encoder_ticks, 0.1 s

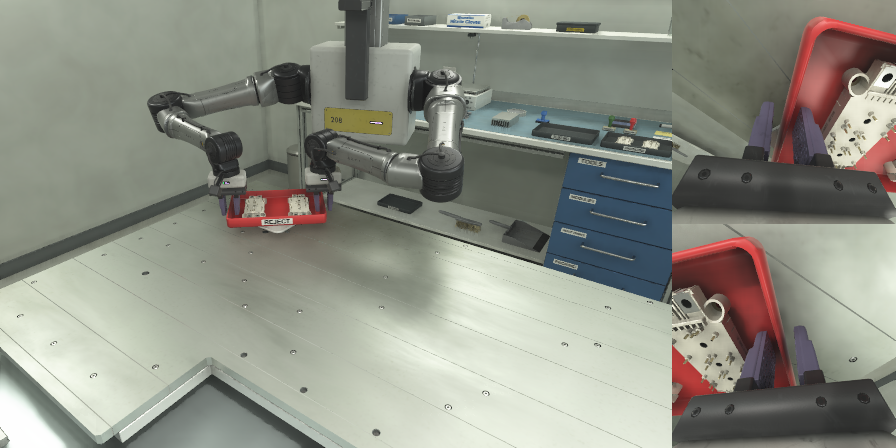R joints 71 62 -85 125 76 -86 41, 407 -273 34, 0 0 -100, 39 -92 0, 24. L joints 72 11 -92 122 72 -95 134, 310 -37 34, 0 0 -100, 40 -92 0, 24. Torso joints 377. Base. Camera 1424 341 576, -85 -26 -46, -29 96 0
2852,2749,1084,3470,2909,1075,2511,24,2869,2178,1002,3439,2870,971,3570,24,377,0,0,2048

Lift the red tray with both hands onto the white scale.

2870,2755,1097,3479,2932,1056,2510,24,2885,2174,1024,3446,2897,956,3577,24,378,0,0,2048
